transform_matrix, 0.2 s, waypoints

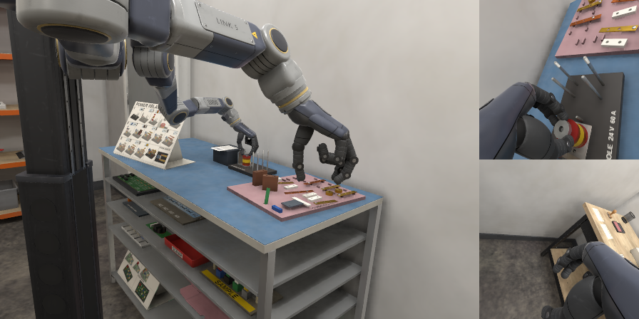R 493 -240 257, 0 0 -100, 100 0 0, 49, tips 15 14 125, 24 79 126, 6 78 125, -10 40 66, -21 40 60. L 383 663 81, 1 0 -100, -99 16 -1, 21, tips 17 -29 124, 24 -63 125, 5 -66 126, -10 -40 59, -22 -40 54. Base. Camera 344 -817 428, 1 97 -25, 100 0 4
right matrix: 0.000 1.000 0.005 0.493 1.000 0.000 -0.005 -0.240 -0.005 0.005 -1.000 0.257; gripper: 0.049; thumb: 0.015 0.014 0.125; index: 0.024 0.079 0.126; middle: 0.006 0.078 0.125; ring: -0.010 0.040 0.066; little: -0.021 0.040 0.060
left matrix: -0.160 -0.987 0.012 0.383 -0.987 0.160 -0.004 0.663 0.002 -0.013 -1.000 0.081; gripper: 0.021; thumb: 0.017 -0.029 0.124; index: 0.024 -0.063 0.125; middle: 0.005 -0.066 0.126; ring: -0.010 -0.040 0.059; little: -0.022 -0.040 0.054
base: 0.000 0.000 0.000

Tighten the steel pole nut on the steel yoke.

right matrix: 0.000 1.000 0.005 0.492 1.000 0.000 -0.005 -0.240 -0.005 0.005 -1.000 0.257; thumb: 0.015 0.014 0.124; little: -0.022 0.040 0.059
left matrix: 0.224 -0.974 0.013 0.384 -0.975 -0.224 0.000 0.663 0.003 -0.013 -1.000 0.080; gripper: 0.026; thumb: 0.019 -0.026 0.124; index: 0.024 -0.067 0.125; middle: 0.005 -0.069 0.126; ring: -0.010 -0.040 0.060; little: -0.021 -0.039 0.054
